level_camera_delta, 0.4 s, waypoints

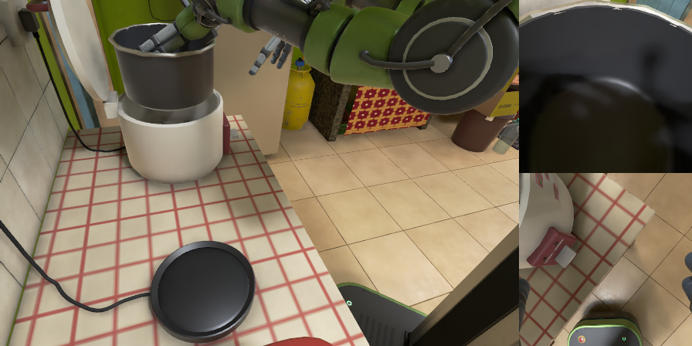R 42 280 787, -40 92 7, 46 13 88, 126, tips 0 -75 146, 12 74 147, -12 74 147. L -189 218 655, -72 63 29, 38 0 93, 126, tips 0 88 138, 12 -84 143, -12 -84 143. Camera 507, 5 64 77, 100 -8 0

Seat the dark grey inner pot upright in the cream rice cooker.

R500500500500500500500 L498502501500499501500t500536460i500474473m500471469
